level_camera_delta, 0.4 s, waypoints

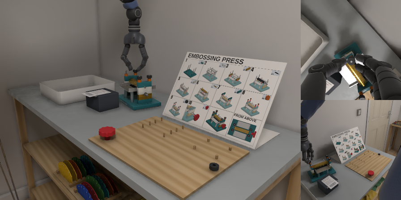R -79 220 1301, 0 100 0, 99 0 -15, 24, tips 0 -24 177, 15 22 178, -15 23 178. Base. Camera 389, 0 29 96, 100 0 0

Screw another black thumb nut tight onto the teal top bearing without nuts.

R500507500500503500490t500505500i500495500m500496500 B500500500
